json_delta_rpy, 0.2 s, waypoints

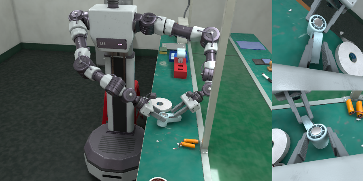R 458 340 800, -11 81 -57, 98 18 7, 51. L 422 383 799, 32 -78 -54, -88 -45 12, 24. Camera 1569 339 1562, -87 -11 -48, -13 99 1

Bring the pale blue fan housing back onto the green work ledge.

{"right": {"position": {"x": 0.6, "y": 0.8, "z": 2.2}, "rotation": {"roll": 1.0, "pitch": 0.4, "yaw": 0.0}, "grip": 0.30}, "left": {"position": {"x": -8.5, "y": -4.0, "z": -3.0}, "rotation": {"roll": 1.2, "pitch": -0.1, "yaw": -5.2}, "grip": 0.00}}
